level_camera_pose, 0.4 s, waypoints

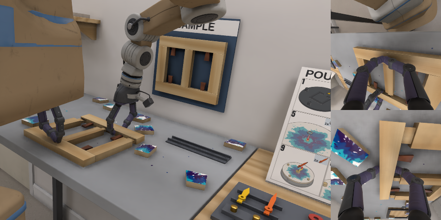R -111 287 737, -17 98 12, -56 0 -83, 29, tips 0 -20 144, 0 26 146. L -251 275 602, 36 90 -25, -74 43 52, 0, tips 0 0 142, 0 -8 146. Base. Camera 1125, 3 28 96, 99 -10 0
R472572434483598512444500417029t500500500i500500500 L437569400536590475426543552000t500500500i500500500 B500500500

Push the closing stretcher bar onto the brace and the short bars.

R471572433483598512445500417014t500529486i500454475 L437571400535591476426542552000t500476485i500543468 B500500501
